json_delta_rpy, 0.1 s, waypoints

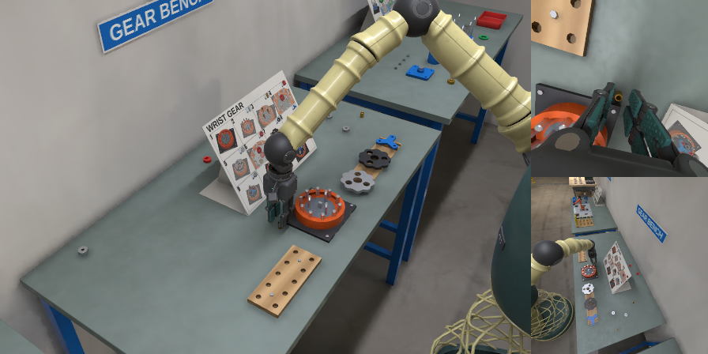R 768 -56 48, 0 0 -100, 93 -36 0, 26. Base. Camera 569 972 1019, 18 -76 -62, -98 -22 -1

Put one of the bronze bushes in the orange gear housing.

{"arm": {"position": {"x": -0.5, "y": 0.2, "z": -1.6}, "rotation": {"roll": 0.0, "pitch": -0.1, "yaw": 0.2}}}
